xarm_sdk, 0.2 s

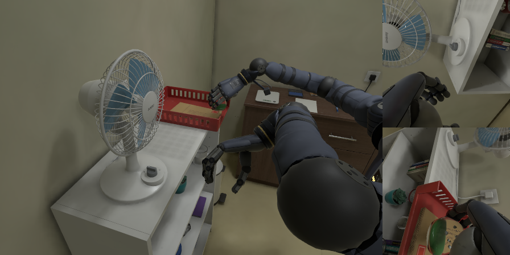R 619 -384 398, 55 -21 -81, 42 90 6, 60, tips 16 10 124, 21 84 125, 4 85 125, -12 78 122, -27 80 110. L 490 117 440, 13 61 -78, -99 9 -9, 48, tips 14 -15 124, 21 -78 125, 4 -79 125, -12 -79 122, -27 -81 109. Camera 426 536 855, 28 -80 -53, -94 -33 0
right.set_servo_cartesian([619.1, -384.4, 398.0, 176.1, 35.6, 152.6])
right.set_gripper_position(528)
right.move_thumb(15.9, 9.7, 124.5)
right.move_index(21.4, 84.3, 125.5)
right.move_middle(4.2, 84.6, 125.2)
right.move_ring(-12.3, 77.8, 121.7)
right.move_little(-27.4, 79.5, 109.7)
left.set_servo_cartesian([490.0, 117.3, 440.2, -173.5, 38.1, -91.3])
left.set_gripper_position(425)
left.move_thumb(14.4, -15.2, 124.2)
left.move_index(20.8, -77.8, 125.5)
left.move_middle(4.4, -78.6, 125.2)
left.move_ring(-12.3, -78.6, 121.7)
left.move_little(-27.4, -80.8, 109.0)

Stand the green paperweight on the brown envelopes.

right.set_servo_cartesian([672.5, -388.3, 391.8, 176.2, 36.1, 152.5])
right.set_gripper_position(398)
right.move_thumb(15.3, 35.8, 120.5)
right.move_index(20.9, 69.4, 124.2)
right.move_middle(3.8, 72.8, 123.3)
right.move_ring(-12.3, 77.9, 121.7)
right.move_little(-27.3, 79.4, 109.7)
left.set_servo_cartesian([489.6, 118.1, 440.3, -173.6, 38.0, -91.3])
left.move_thumb(14.5, -15.0, 124.2)
left.move_index(20.8, -78.0, 125.5)
left.move_ring(-12.2, -78.7, 121.7)
left.move_little(-27.3, -80.8, 108.7)
